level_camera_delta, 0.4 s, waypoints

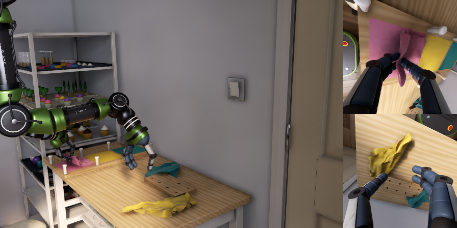R -121 441 1159, 7 100 6, -88 3 47, 53, tips 0 -35 146, 12 34 147, -12 34 147. L -510 542 1568, 26 91 33, 63 -42 65, 0, tips 0 9 147, 12 -7 148, -12 -6 149. Base. Camera 1383, -1 21 98, 100 3 0

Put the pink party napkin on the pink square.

R500500500500500500501t500500499i500501500m500501500 L492508493501501500501t500484492i500514494m500515493
